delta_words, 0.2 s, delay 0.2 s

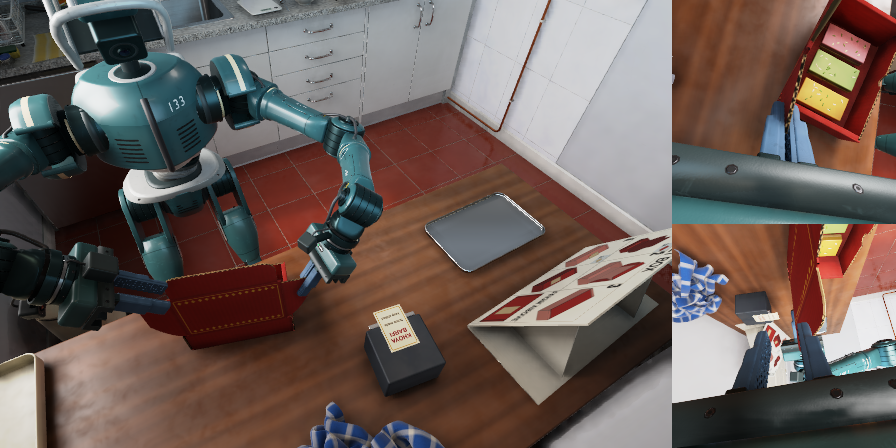R -264 503 298, 66 72 23, -40 7 91, 28. L -59 631 395, -50 82 -27, -47 0 88, 2. Base. Camera 1637, 1 75 66, 100 -1 0

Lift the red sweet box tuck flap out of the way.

R left 32 near 2 tipaway 1 cw 2 tipright 6 open 1 L right 0 tipaway 0 close 2 B500500500
